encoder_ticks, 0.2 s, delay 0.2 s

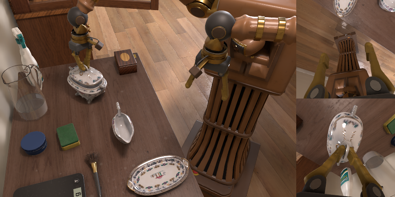R joints 150 41 -28 88 -17 -41 -116, 397 -593 913, 10 -1 -100, 98 -14 10, 5. L joints 115 1 81 82 115 86 -102, 424 -72 1031, 0 0 -100, 0 -100 0, 100. Torso joints 356. Camera 1003 46 1542, -63 -35 -70, -48 88 0
3752,2518,1734,3049,1850,1584,730,5,3357,2057,2969,2977,3358,3022,887,100,356

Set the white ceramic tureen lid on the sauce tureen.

3754,2515,1729,3066,1849,1616,738,0,3357,2057,2969,2978,3358,3022,887,100,356
